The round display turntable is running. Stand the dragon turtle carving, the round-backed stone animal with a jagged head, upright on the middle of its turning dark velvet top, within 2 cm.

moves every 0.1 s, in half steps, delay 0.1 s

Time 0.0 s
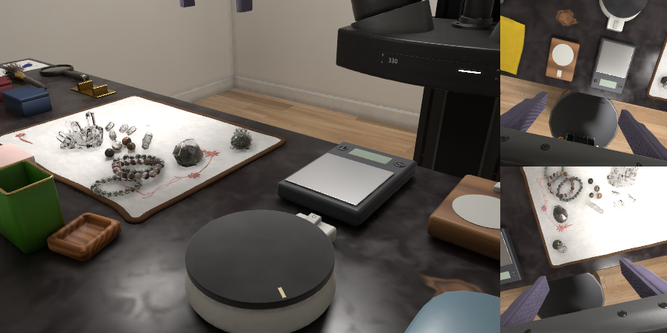C527 R484527430500600500424500565110e527436499 L555515379500600500424500565110e630431416

R502498502 L502498502
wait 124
R508520494496492504460
R513544485490484507460
R517562479486476509460 L502500500
R518572473481468511460
R522576471477464513500
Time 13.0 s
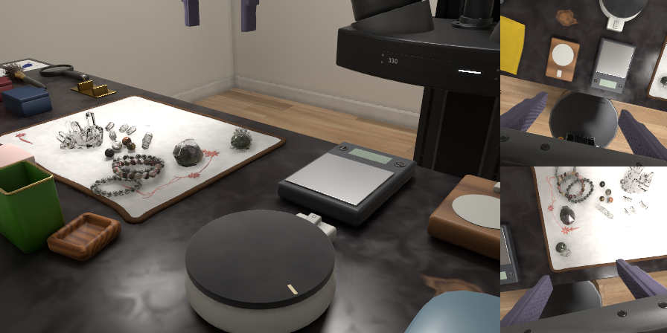C527 R486536427496600494417500556095e527436499 L555515379500600500424500565110e630431416

R524578471475462512500
R522572473477464509500
R519564477480470507500
R517552481484478505500
R515540485488484503500
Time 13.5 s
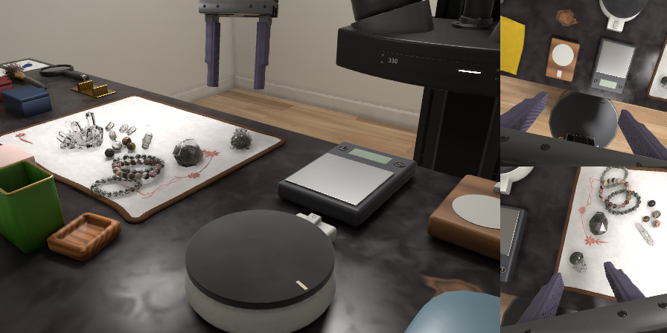C527 R492557419493596472403500525064e523437497 L555515379500600500424500565110e630431416

R510522491
hold
R502498500498500500500
hold
hold
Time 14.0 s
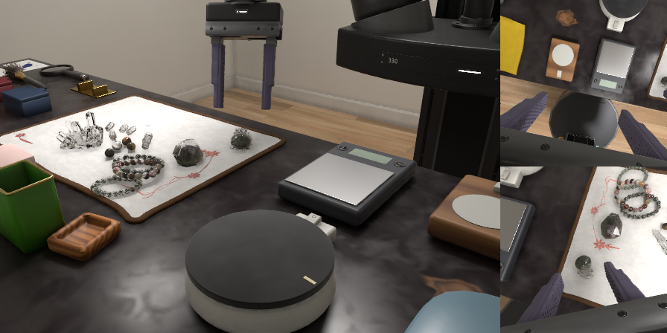C527 R494563416494594466402500518064e521439495 L555515379500600500424500565110e630431416

hold
hold
R502498502
hold
R502498502
